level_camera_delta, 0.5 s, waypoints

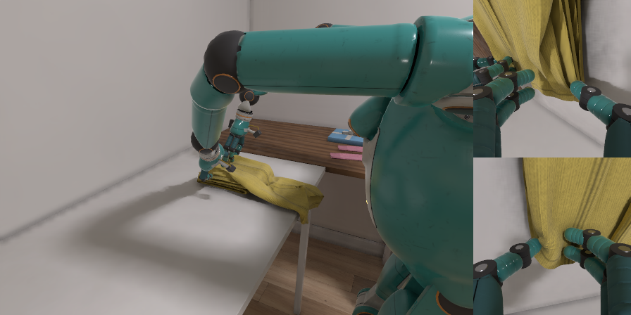R -18 391 992, -26 96 -5, -44 -16 -88, 25, tips 0 -21 144, 12 22 145, -12 21 145. L -73 379 855, 3 68 74, -60 60 -53, 40, tips 0 29 145, 12 -27 147, -12 -28 147. Base. Camera 1229, 0 37 93, 100 1 0

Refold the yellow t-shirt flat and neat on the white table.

R497501495500500499493t500503500i500495501m500496500 L504500508500500500499t500499500i500500500m500500500 B500500500
